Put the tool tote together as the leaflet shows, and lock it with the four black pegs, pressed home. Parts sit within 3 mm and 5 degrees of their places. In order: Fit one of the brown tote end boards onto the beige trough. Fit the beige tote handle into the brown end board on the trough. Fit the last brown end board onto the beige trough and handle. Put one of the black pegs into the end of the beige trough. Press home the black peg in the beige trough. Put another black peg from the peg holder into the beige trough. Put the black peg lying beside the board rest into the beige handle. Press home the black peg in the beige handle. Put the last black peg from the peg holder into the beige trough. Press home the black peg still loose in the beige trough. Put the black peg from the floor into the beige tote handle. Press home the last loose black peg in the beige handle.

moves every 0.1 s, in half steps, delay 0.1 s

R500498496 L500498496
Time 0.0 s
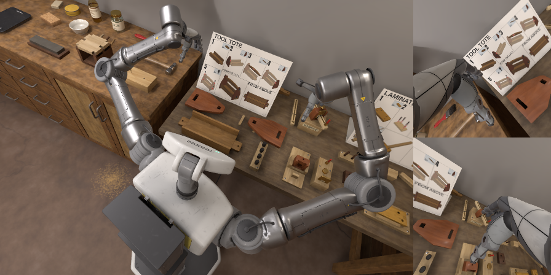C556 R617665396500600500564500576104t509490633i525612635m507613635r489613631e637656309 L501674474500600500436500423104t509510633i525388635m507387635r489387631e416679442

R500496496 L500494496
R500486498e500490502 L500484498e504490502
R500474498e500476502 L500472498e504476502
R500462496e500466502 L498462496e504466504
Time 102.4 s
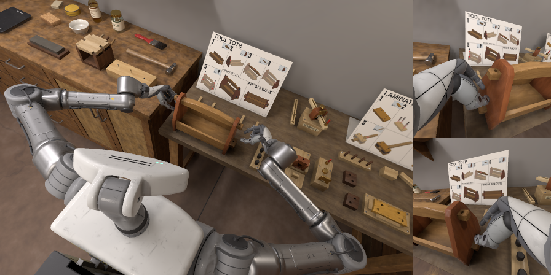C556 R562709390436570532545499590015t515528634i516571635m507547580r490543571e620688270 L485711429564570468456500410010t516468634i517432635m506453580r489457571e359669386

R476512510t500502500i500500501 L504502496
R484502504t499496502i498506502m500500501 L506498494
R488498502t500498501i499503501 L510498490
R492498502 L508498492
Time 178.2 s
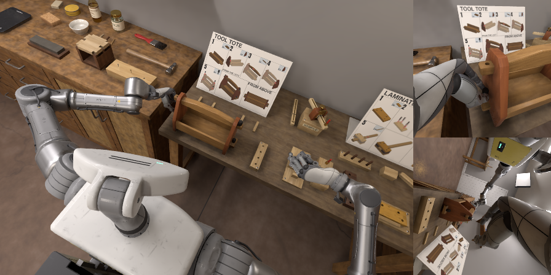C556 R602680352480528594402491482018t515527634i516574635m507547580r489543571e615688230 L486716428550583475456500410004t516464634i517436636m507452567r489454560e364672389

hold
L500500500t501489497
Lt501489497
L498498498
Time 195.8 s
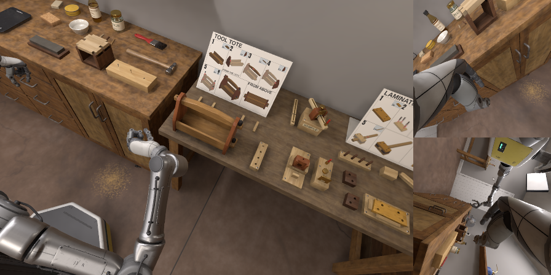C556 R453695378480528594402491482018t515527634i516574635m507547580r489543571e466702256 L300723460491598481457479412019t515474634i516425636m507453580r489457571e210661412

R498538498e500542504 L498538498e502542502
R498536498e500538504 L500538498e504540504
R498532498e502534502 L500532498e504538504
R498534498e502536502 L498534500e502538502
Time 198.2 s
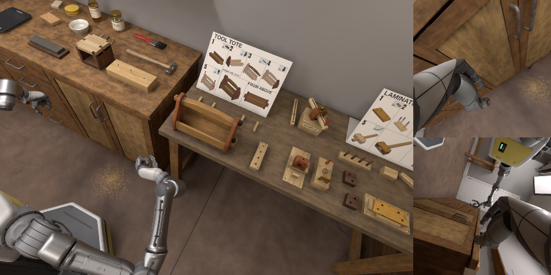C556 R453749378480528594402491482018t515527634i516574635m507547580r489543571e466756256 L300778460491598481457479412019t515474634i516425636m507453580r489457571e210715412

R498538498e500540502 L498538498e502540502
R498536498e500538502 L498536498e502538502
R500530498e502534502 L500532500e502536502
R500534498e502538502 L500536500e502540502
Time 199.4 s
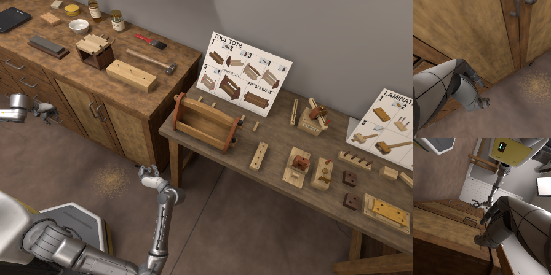C556 R453774378480528594402491482018t515527634i516574635m507547580r489543571e466781256 L300802460491598481457479412019t515474634i516425636m507453580r489457571e210740412

R500520498e502526502 L498522500e502528502
R498514498e502518502 L500514498e500520504
R498508498 L500508498
hold
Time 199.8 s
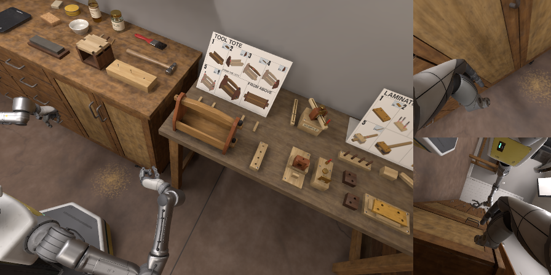C556 R453779378480528594402491482018t515527634i516574635m507547580r489543571e467787256 L300807460491598481457479412019t515474634i516425636m507453580r489457571e210747412

hold
hold
R500502500
R498506500e502508502 L498506500e502508502
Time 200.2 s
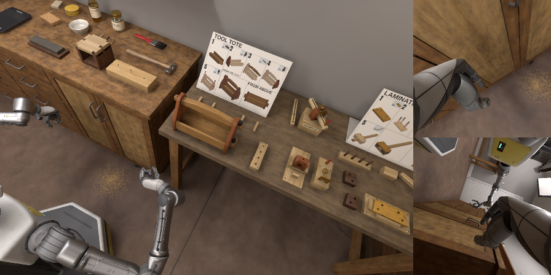C556 R453780378480528594402491482018t515527634i516574635m507547580r489543571e466787256 L300808460491598481457479412019t515474634i516425636m507453580r489457571e210747412

R498514498e502516502 L498514500e502518502
R500522498e500524502 L500522500e502526502
R500528500e500532502 L500530498e502532502
R498538500e500540502 L500538498e502540502
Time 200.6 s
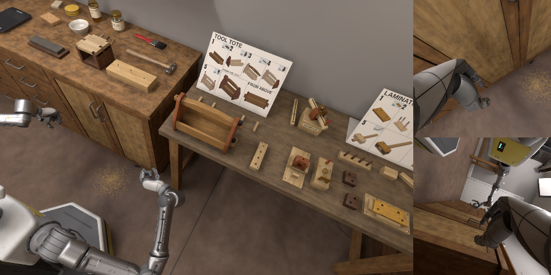C556 R453784378480528594402491482018t515527634i516574635m507547580r489543571e466791256 L300812460491598481457479412019t515474634i516425636m507453580r489457571e210750412

R498546498e500546502 L498546500e502546502
R500552498e498550502 L498552500e502550502
R500546500e500546502 L500546498e502546502
R498542500e500544502 L500542498e502544502
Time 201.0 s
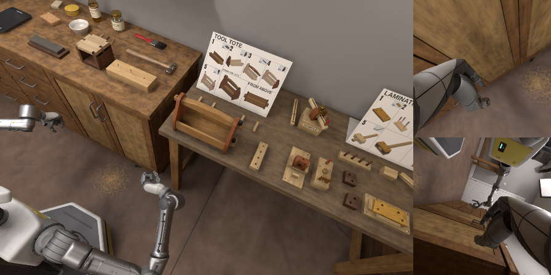C556 R453795378480528594402491482018t515527634i516574635m507547580r489543571e466800256 L300823460491598481457479412019t515474634i516425636m507453580r489457571e210760412

R498540498e500542502 L498540500e502544502
R500536498e500540502 L498538500e502542502
R500534498e502536502 L500534498e502538502
R498538500e502540502 L500538498e502542502
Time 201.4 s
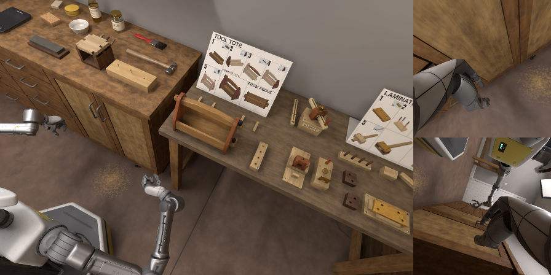C556 R453803378480528594402491482018t515527634i516574635m507547580r489543571e466810256 L300832460491598481457479412019t515474634i516425636m507453580r489457571e210769412

R498540500e500544502 L500542500e502544502
R500538500e500542502 L500540500e502542502
R500538498e500540502 L498538498e502542502
R498538498e500540500 L498538498e500542500
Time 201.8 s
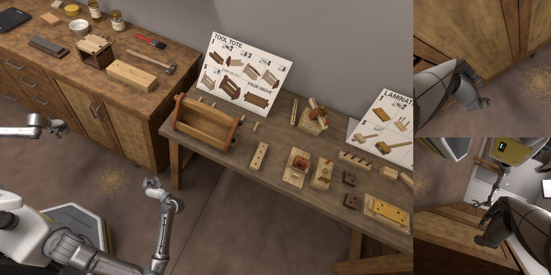C556 R453813378480528594402491482018t515527634i516574635m507547580r489543571e466819256 L300841460491598481457479412019t515474634i516425636m507453580r489457571e210778412

R498536500e502540502 L500538500e502540502
R500542500e500544502 L500542500e502544502
R500540498e500542502 L500540500e502544502
R498538498e500540500 L500538498e502542502
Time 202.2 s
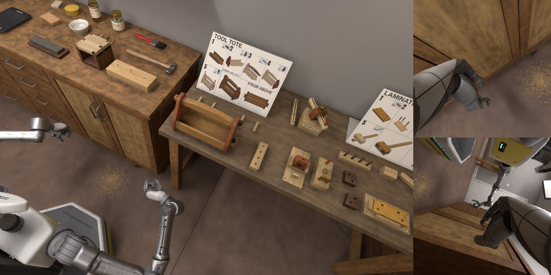C556 R453822378480528594402491482018t515527634i516574635m507547580r489543571e466828256 L300850460491598481457479412019t515474634i516425636m507453580r489457571e210787412

R498538500e500540502 L498538498e500542500
R500536500e500538502 L498536500e500538500
R500534498e500536502 L500534500e502536502
R500532498e502534500 L500532500e502536502
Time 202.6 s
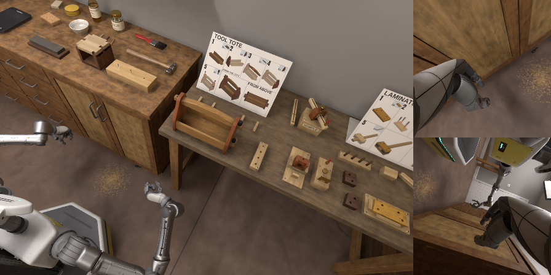C556 R453830378480528594402491482018t515527634i516574635m507547580r489543571e466836256 L300858460491598481457479412019t515474634i516425636m507453580r489457571e210795412

R498536500e502538502 L500536500e502540502
R498538500e500542502 L500540498e502542502
R500538500e500540502 L500538498e500540500
R500536498e500538502 L498536500e500540500
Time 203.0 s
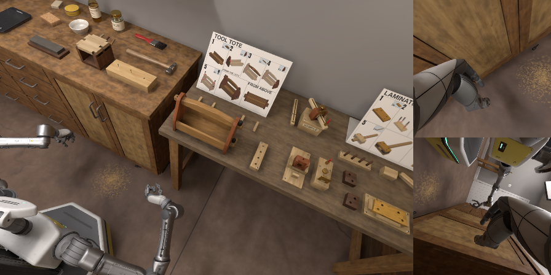C556 R453839378480528594402491482018t515527634i516574635m507547580r489543571e466845256 L300867460491598481457479412019t515474634i516425636m507453580r489457571e210804412

R500532498e502536502 L498532500e500538500
R500524500e504532502 L500526500e502534500
R500516500e504522502 L500516500e500526502
L500506500
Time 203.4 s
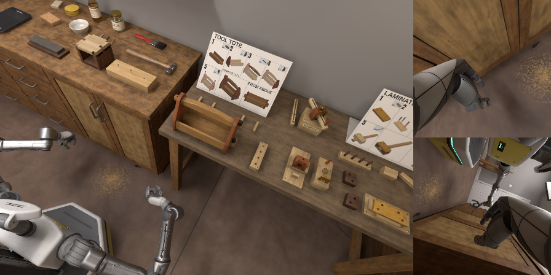C556 R453845378480528594402491482018t515527634i516574635m507547580r489543571e467853256 L300873460491598481457479412019t515474634i516425636m507453580r489457571e210812412

R498500498
hold
hold
R500500500
hold
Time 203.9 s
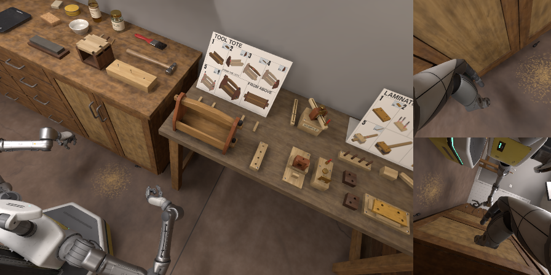C556 R453846378480528594402491482018t515527634i516574635m507547580r489543571e467854256 L300874460491598481457479412019t515474634i516425636m507453580r489457571e210813412

L510512496500496496500t500501500i500499500
L526528493502492490500
L542546489502488486500
L552556489502484482500
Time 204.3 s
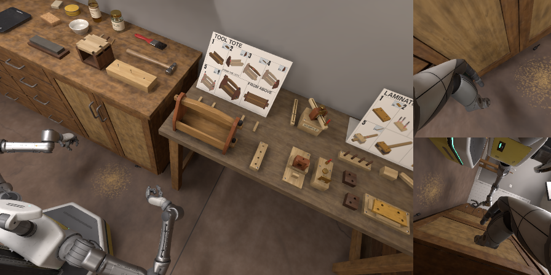C556 R453846378480528594402491482018t515527634i516574635m507547580r489543571e467854256 L304878459496598482459482410020t514475634i516424636m507453580r489457571e211816413

L558562487502482478500
L558562485504480478500
L558562485504480478500
L558562485504482478500
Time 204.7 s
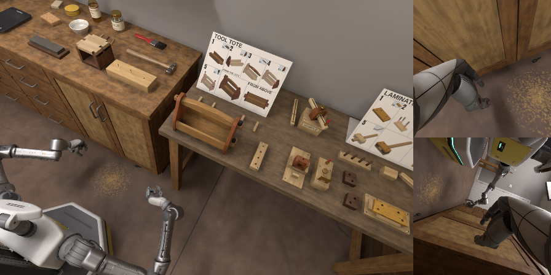C556 R453846378480528594402491482018t515527634i516574635m507547580r489543571e467854256 L318892457514598484470489405020t514475634i516424636m507453580r489457571e215829416

L558564485504482480500
L560564485504482480500e536592501
L560564485502482478500e538592495
L560564487502480478500e540600487
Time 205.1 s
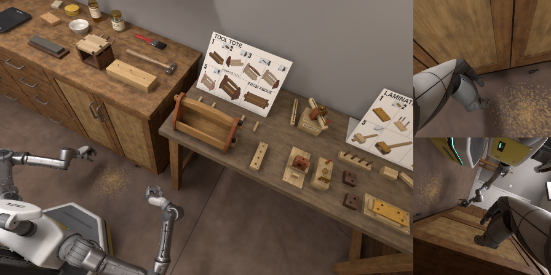C556 R453846378480528594402491482018t515527634i516574635m507547580r489543571e467854256 L331906454530595490482495402020t514475634i516424636m507453580r489457571e222848417

L558566487504480478500e544602479
L560566487504482478500
L560564487504482478500
L560564487504480478500
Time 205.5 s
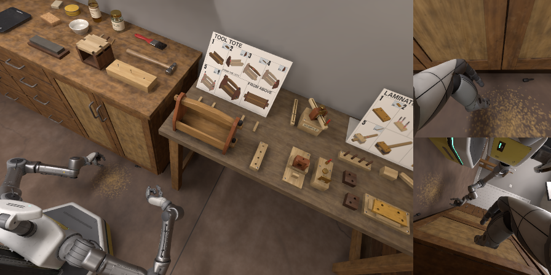C556 R453846378480528594402491482018t515527634i516574635m507547580r489543571e467854256 L345920451546589496496498400020t514475634i516424636m507453580r489457571e232869414

L562562491504480480500
L564560497504480480500e563580457
L566558505504480478500e569570457
L568554513504482478500e575564457
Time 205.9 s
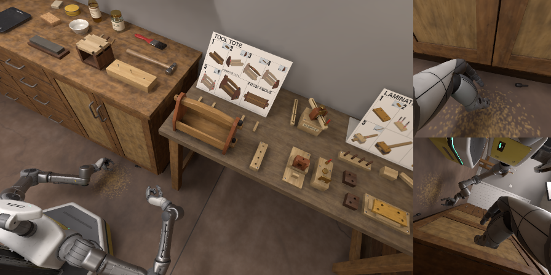C556 R453846378480528594402491482018t515527634i516574635m507547580r489543571e467854256 L360933451559581506510500401020t514475634i516424636m507453580r489457571e244889405

L570548517504482480500e579558460
L568544519504482480500e581548462
L554534517504486484500
L538524513502490490500
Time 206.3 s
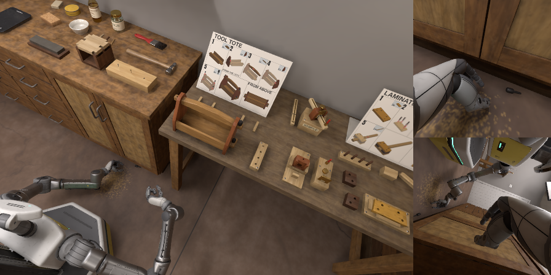C556 R453846378480528594402491482018t515527634i516574635m507547580r489543571e467854256 L375943455569571516523500403020t514475634i516424636m507453580r489457571e261901396

L526516508502492492500
L518510506502494494500
L512506504
hold
